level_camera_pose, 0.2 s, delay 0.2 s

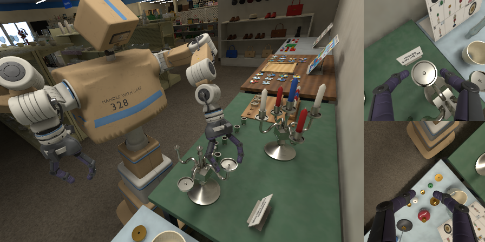R -348 375 350, 1 100 0, 99 -1 13, 36, tips 0 -27 146, 0 26 146. L 99 437 412, 18 87 -47, -94 1 -35, 65, tips 0 42 146, 0 -40 146. Base. Camera 637, -6 53 85, 99 12 0
R413594337501600500599499513036t500500500i500500500 L525609353518587453406501465065t500500500i500500500 B500500500

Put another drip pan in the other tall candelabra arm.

R413594338500600500599500513036i500501500 L525608353518587453406501465068i500498500
